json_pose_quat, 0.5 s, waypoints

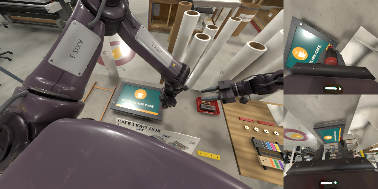R 517 -186 1175, -6 71 -71, -100 -8 1, 47. L 422 -2 1088, 0 0 -100, -82 -57 0, 29. Base. Head 23 57. Camera 121 25 1626, 49 21 -84, 39 -92 0
{"right": {"position": [0.517, -0.186, 1.175], "rotation": [0.258, -0.678, 0.628, 0.284], "gripper": 0.047}, "left": {"position": [0.422, -0.002, 1.088], "rotation": [0.002, -0.885, 0.466, 0.000], "gripper": 0.029}, "base": [0.000, 0.000, 0.000], "head": [0.399, 0.999]}

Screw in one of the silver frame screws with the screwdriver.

{"right": {"rotation": [0.258, -0.678, 0.628, 0.283]}, "left": {"position": [0.422, 0.000, 1.087], "rotation": [0.002, -0.590, 0.807, -0.001], "gripper": 0.000}, "base": [0.000, 0.000, -0.001]}
